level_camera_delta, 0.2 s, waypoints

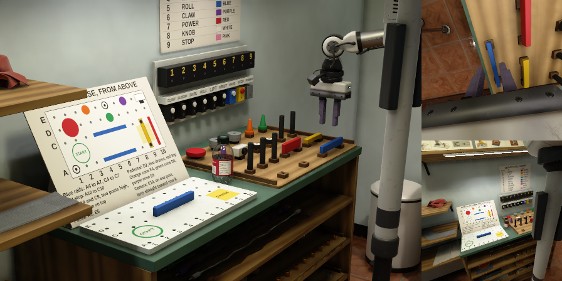R 355 455 1860, -1 100 -1, -81 0 58, 30. Base. Camera 568, 0 27 96, 100 -1 0

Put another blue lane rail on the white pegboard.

R516521523501500500500
